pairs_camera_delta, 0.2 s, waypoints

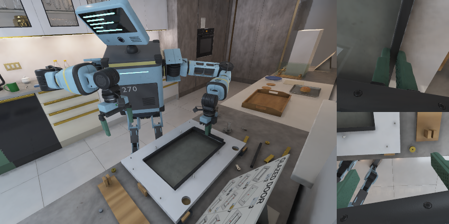R -207 60 648, 9 89 44, -60 40 -69, 110. L 237 121 902, 7 89 45, 73 -35 59, 11. Base. Camera 610, -5 -88 -47

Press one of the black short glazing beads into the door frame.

R: position x=+0 y=+0 z=+0 | L: position x=-1 y=+2 z=+2 rotation rx=+0.7 ry=-0.2 rz=+0.3 grip=-11 | base forward=+0 left=+0 turn_left=+0.0
